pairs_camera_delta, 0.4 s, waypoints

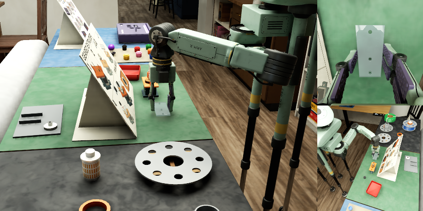R 9 -2 1255, -2 91 41, 99 -4 13, 47. Base. Camera 549, 1 -91 -41

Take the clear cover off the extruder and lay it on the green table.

position x=+0 y=+7 z=+3 grip=-8 | base forward=+0 left=+0 turn_left=+0.0
